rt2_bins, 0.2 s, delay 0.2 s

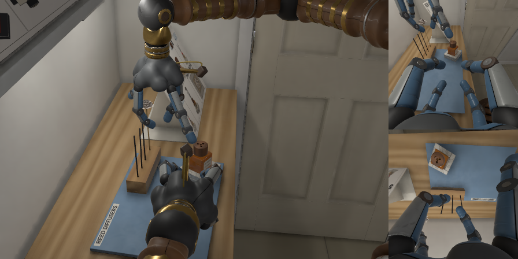R 658 -245 224, -1 0 -100, 54 84 -1, 27, tips 0 -23 179, 140 0 163, 0 24 179, -140 0 163. L 503 -59 186, 21 -89 -41, -62 -44 65, 60, tips 0 40 179, 40 0 179, 0 -40 179, -40 0 179. Camera 269 619 787, 27 -80 -53, -94 -33 2

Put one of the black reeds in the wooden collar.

0 140 141 123 126 128 113 221 128 128 128 128 128 128 128 128 128 128 128 128 128 128 128 128 128 128 176 128 128 128 128 128 128 128 128 128 128 128 128
